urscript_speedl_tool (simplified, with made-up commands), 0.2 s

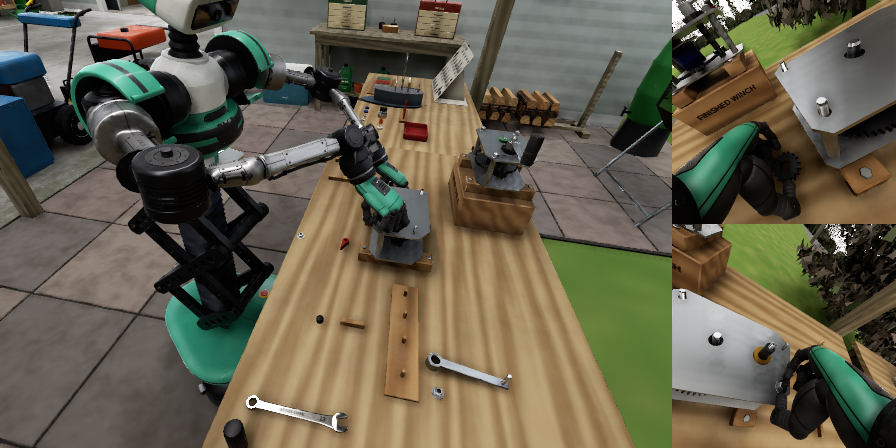R 131 485 598, 0 100 0, 88 0 -47, 11, tips 18 30 107, 19 66 109, 6 44 70, -10 42 63, -22 40 57. L 196 589 838, -4 98 -20, -98 0 19, 30, tips 16 -15 108, 16 -79 108, 6 -43 75, -10 -40 66, -21 -39 60. Base. Camera 1447, 3 62 78, 100 -5 0

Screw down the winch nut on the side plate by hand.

right: speedl(in_tool([0.000, 0.000, 0.000, 0.00, 0.00, 0.00]), a=5)
right: rq_move(234)
right: set_thumb([-0.043, 0.008, 0.000])
right: set_index([0.038, -0.018, 0.000])
right: set_middle([0.000, 0.000, 0.000])
right: set_ring([0.000, 0.000, 0.000])
right: set_little([0.000, 0.000, 0.000])
left: speedl(in_tool([0.000, 0.000, 0.000, 0.00, 0.00, 0.00]), a=5)
left: rq_move(174)
left: set_thumb([0.000, 0.000, 0.000])
left: set_index([0.000, 0.000, 0.000])
left: set_middle([0.000, 0.000, 0.000])
left: set_ring([0.000, 0.000, 0.000])
left: set_little([0.000, 0.000, 0.000])
set_base([0.000, 0.000, 0.00])
